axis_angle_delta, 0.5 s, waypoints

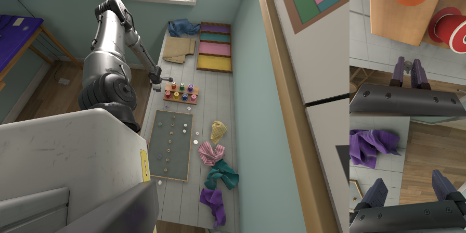R 293 -322 149, 0 0 -100, 0 -100 0, 94. L 153 594 42, 0 0 -100, -26 -97 0, 18. Head 79 69. Camera 171 55 814, 7 35 -93, 98 -20 0

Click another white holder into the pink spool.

right position: 0.0 0.0 0.0
left position: 1.9 -1.0 5.1; gripper: 0.8
